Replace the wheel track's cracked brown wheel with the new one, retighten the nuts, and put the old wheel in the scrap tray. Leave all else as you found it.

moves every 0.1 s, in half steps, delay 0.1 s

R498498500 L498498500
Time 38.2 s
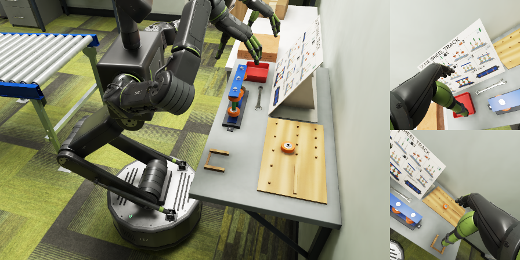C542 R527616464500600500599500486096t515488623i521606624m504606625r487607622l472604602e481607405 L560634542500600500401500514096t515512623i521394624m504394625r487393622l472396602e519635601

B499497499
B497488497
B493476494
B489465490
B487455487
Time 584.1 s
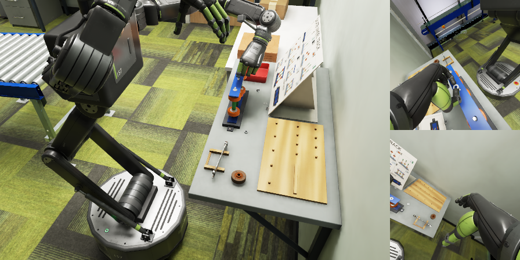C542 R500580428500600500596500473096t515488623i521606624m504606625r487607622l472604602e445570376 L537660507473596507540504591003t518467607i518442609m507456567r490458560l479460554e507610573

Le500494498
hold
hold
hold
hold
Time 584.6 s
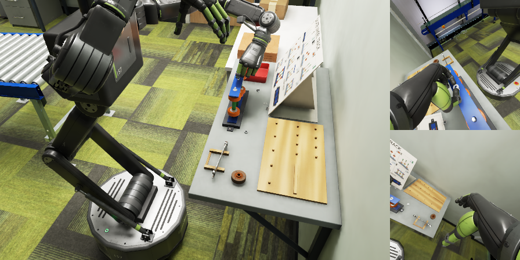C542 R500580428500600500596500473096t515488623i521606624m504606625r487607622l472604602e445570376 L536661507473596507540505591003t518467607i518442609m507456567r490458560l479460554e507610573

hold
L496498499
L496502499
hold
L498502500
L496502499
hold
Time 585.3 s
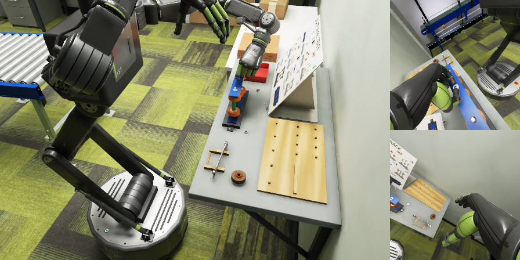C542 R500580428500600500596500473096t515488623i521606624m504606625r487607622l472604602e445570376 L536662507473596507540505591003t518467607i518442609m507456567r490458560l479460554e507610573

L498500500
hold
L498500498
hold
L496500497
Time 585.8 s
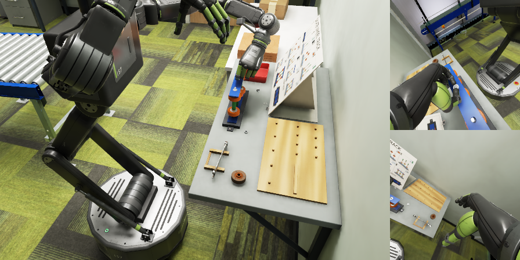C542 R500580428500600500596500473096t515488623i521606624m504606625r487607622l472604602e445570376 L536662506473596507540505591003t518467607i518442609m507456567r490458560l479460554e507611573

L496502499
L496502499
L498502498
L498502498
L496502499
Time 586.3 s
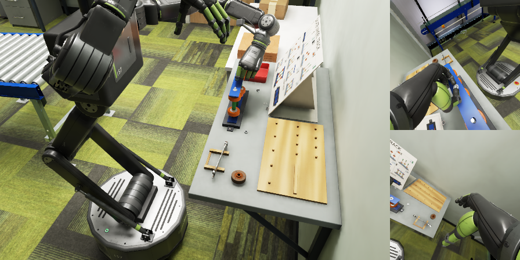C542 R500580428500600500596500473096t515488623i521606624m504606625r487607622l472604602e445570376 L536663506473596507540505591003t518467607i518442609m507456567r490458560l479460554e507611573

L496502499
hold
hold
hold
hold
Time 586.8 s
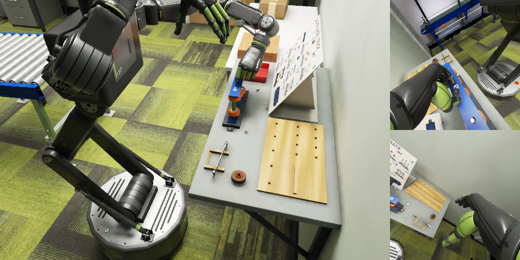C542 R500580428500600500596500473096t515488623i521606624m504606625r487607622l472604602e445570376 L536664506473596507540505591003t518467607i518442609m507456567r490458560l479460554e507611573

Lt499498499i500502499
Lt500499500i500501500
Lt500501500i500499500
Lt501504500i500496500
Lt500506500i499494500
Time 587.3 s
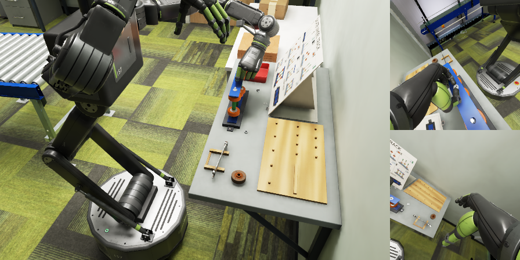C542 R500580428500600500596500473096t515488623i521606624m504606625r487607622l472604602e445570376 L536664506473596507540505591004t518467607i518442609m507456567r490458560l479460554e507611573

Lt500506500i499491500m500501503r500500502l500500502
Li499494499m500501505
Lt499501500m500500505r499500503
Ll500500502
Lm500500502r500500502
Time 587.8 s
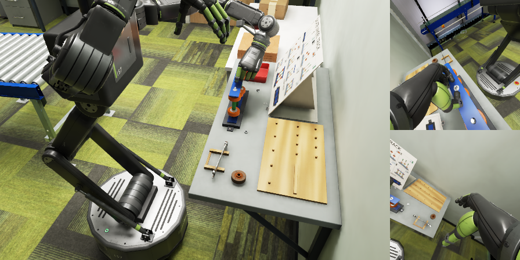C542 R500580428500600500596500473096t515488623i521606624m504606625r487607622l472604602e445570376 L536664506473596507540505591015t518474607i517433608m507457572r490458562l479460556e507611573

Lr500500502l500500502
hold
Lr500501501
Lr500501501l500501501
hold
L498494500r500501501
L500476500
L504458503500492498500
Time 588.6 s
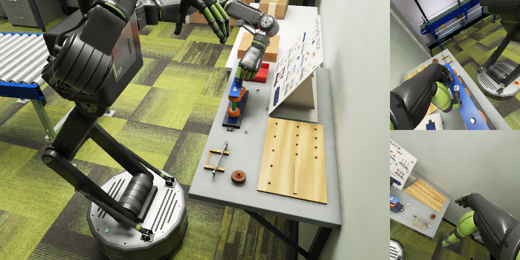C542 R500580428500600500596500473096t515488623i521606624m504606625r487607622l472604602e445570376 L536663506473596507540505591014t517474607i517433608m507457574r490460566l478461559e507611573

L513464506501458494500
L521478509502422490500e456478572
L524488514502404488500
L524490514502402486500
L525490510500410486500e453478553
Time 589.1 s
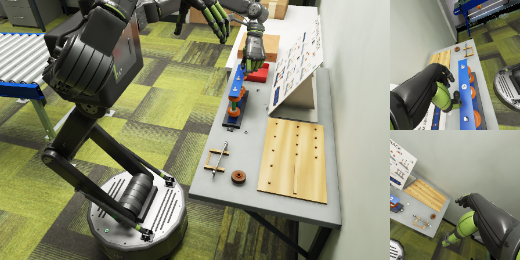C542 R500580428500600500596500473096t515488623i521606624m504606625r487607622l472604602e445570376 L541657508480598495484501599014t517474607i517433608m507457574r490460566l478461559e499607586

L521492506500420488500e464470535
L519494505502426490500e474470522
L519496505503428494500
L519500507502428498500
L519502507504424499500e512500488
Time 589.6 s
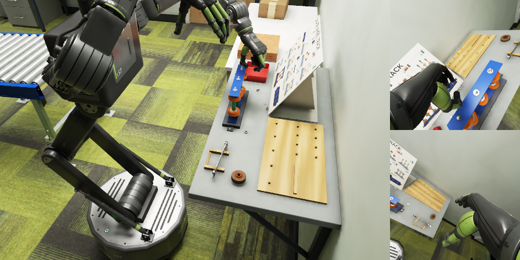C542 R500580428500600500596500473096t515488623i521606624m504606625r487607622l472604602e446570376 L548656510494599488423503563014t517474607i517433608m507457574r490460566l478461559e490600595

L523500508504420499500
L525500508505414497500
L527500507505406497500
L529504507504402499500e555482424
L531510507504398501500e560486404
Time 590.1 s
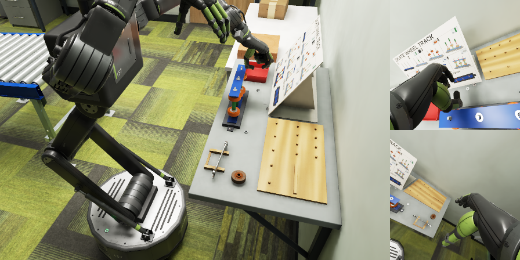C542 R500580428500600500596500473096t515488623i521606624m504606625r487607622l472604602e446570376 L556657513505599490401504490014t517474607i517433608m507457574r490460566l478461559e497599587

L531514507506396501500e557494398
L530520505504398503500e552508393
L530524503504402503500e544518394
L524532502504416503500e534530406
L516544503502436500500e524536425
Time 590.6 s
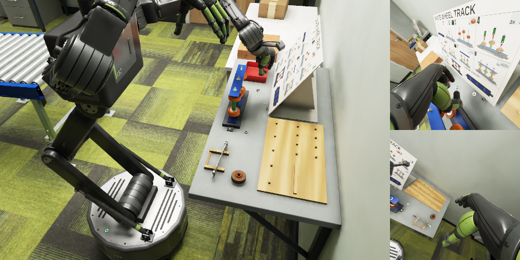C542 R500580428500600500596500473096t515488623i521606624m504606625r487607622l472604602e445570376 L565663515508600499448504415014t517474607i517433608m507457574r490460566l478461559e511598561

L505560505502464500500
L499572504
L497578504
L497572504
L498542502
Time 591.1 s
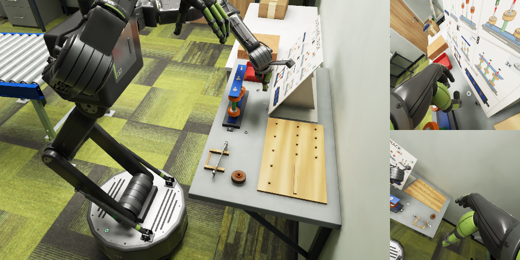C542 R500580428500600500596500473096t515488623i521606624m504606625r487607622l472604602e445570376 L566681515507600502469505405014t517474607i517433608m507457574r490460566l478461559e514609551

hold
hold
hold
hold
hold
L500520500
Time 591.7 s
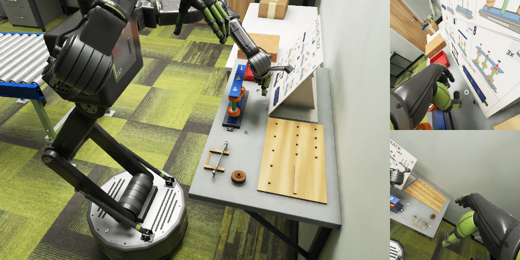C542 R500580428500600500596500473096t515488623i521606624m504606625r487607622l472604602e445570376 L566684515508600502468505405014t517474607i517433608m507457574r490460566l478461559e514612550

L502540498
L500548498e501522482
L500542498
L500524500
L498508502
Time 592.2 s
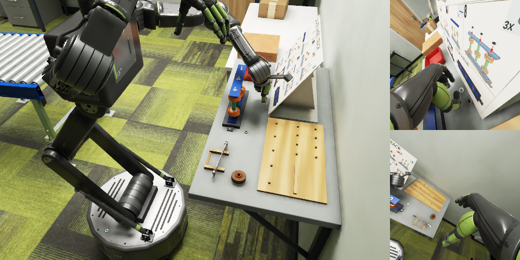C542 R500580428500600500596500473096t515488623i521606624m504606625r487607622l472604602e445570376 L567694515507600502468505405014t517474607i517433608m507457574r490460566l478461559e515617547

L498498502
hold
hold
hold
L498502500
L498506500
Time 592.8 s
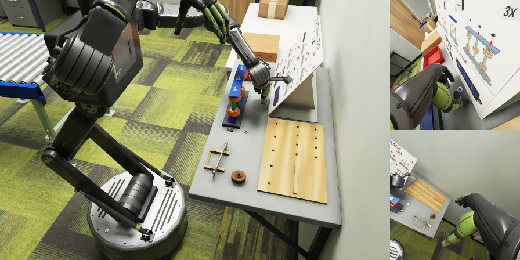C542 R500580428500600500596500473096t515488623i521606624m504606625r487607622l472604602e445570376 L567695515508600502468505405014t517474607i517433608m507457574r490460566l478461559e515618547

L498510502
L500510502
L500510502
L498510500
L498510500
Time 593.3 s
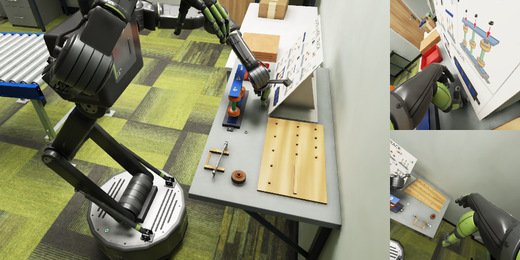C542 R500580428500600500596500473096t515488623i521606624m504606625r487607622l472604602e445570376 L567698515507600502468505405014t517474607i517433608m507457574r490460566l478461559e514620546

L498508502
L498508502
L498506502
L498502500
hold
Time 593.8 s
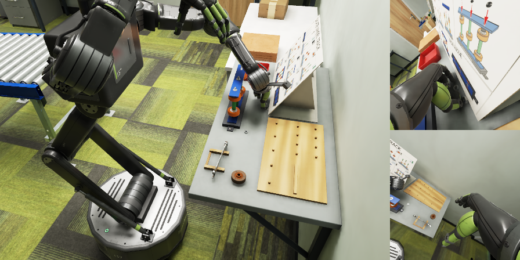C542 R500580428500600500596500473096t515488623i521606624m504606625r487607622l472604602e445570376 L567701515508600502468505405014t517474607i517433608m507457574r490460566l478461559e514621545

hold
Lt500499499i500501500
L498500500t500497499i500502499
Lt501492497i501507497m500500498r500500498l501499498
L498502502t501488496i502511495m500500497r500500497
L498502502t501488495i502511495m500500497r500500497l501499497
Lt500505502i499496503m500500502r500500502l500500501
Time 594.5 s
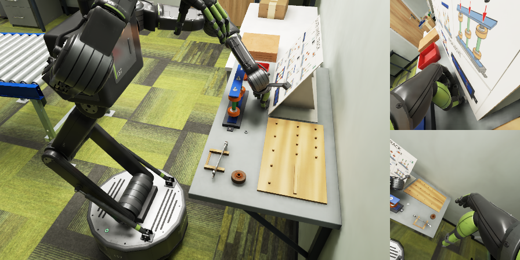C542 R500580428500600500596500473096t515488623i521606624m504606625r487607622l472604602e445570376 L567702515507600502468505405000t518464603i519441604m507457571r490460564l479460558e514622545

L498500500m500500502r500500502
Lm500500502r500500502
L498502502t500506503m500500501r500500501
Lt500505503i500498501l500501501
hold
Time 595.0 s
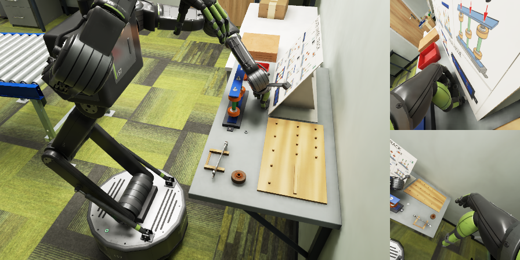C542 R500580428500600500596500473096t515488623i521606624m504606625r487607622l472604602e445570376 L567702515508600502468505405008t518469605i518436607m507457574r490460566l479460559e514622545

L498504500i500500501
Lt500498501i500505500
L496502499
Lt500497501i500505500
L498502502t500497501i501505500
Li501505500
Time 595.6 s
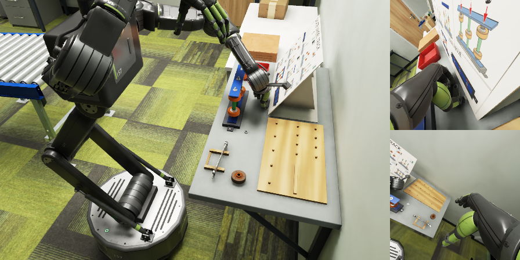C542 R500580428500600500596500473096t515488623i521606624m504606625r487607622l472604602e445570376 L567701515508600502468504405005t518468606i518440608m507457574r490460566l478461560e514622545

Lt500500501i500501500
Lt500500499i500502498r500500499l501500499
Lt500498498i500504497m500500497r500500497l501500497
L498498502
L498494502t501497499i501505498m500500497r500500497l501500497
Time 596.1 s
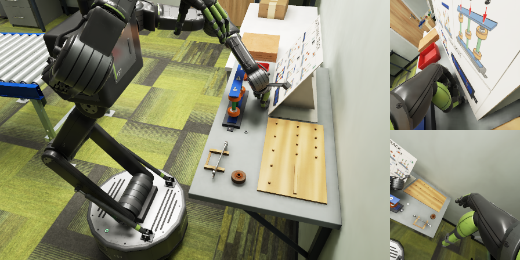C542 R500580428500600500596500473096t515488623i521606624m504606625r487607622l472604602e445570376 L567701515508600502468504405003t517467606i518441608m507457573r490460565l479461559e514622545

L500492502m500500497r500500497l501500497
L498484502t500497499m500500497r500500497
L498476502t500498499i501503499m500500497r500500497l500499498
L498472500m500499498r500499499
L498470500i500503499
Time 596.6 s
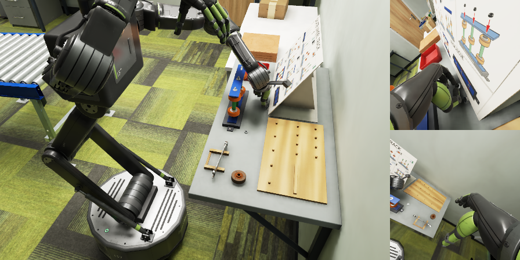C542 R500580428500600500596500473096t515488623i521606624m504606625r487607622l472604602e445570376 L567699515508600502468505405002t518467606i519443608m507457568r490460560l479461554e514620546

L498478500r500498500
L498490502m500500501l500500501
L498496502
hold
hold
L494506501
